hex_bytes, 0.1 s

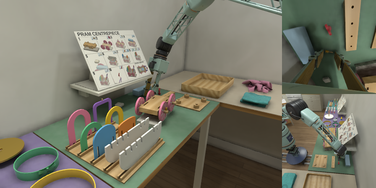R 56 433 1202, -28 94 -19, 56 0 -83, 52. Base. Camera 462, 0 34 94, 100 0 0

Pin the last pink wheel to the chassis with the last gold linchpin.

800800800800800800DA7800800800
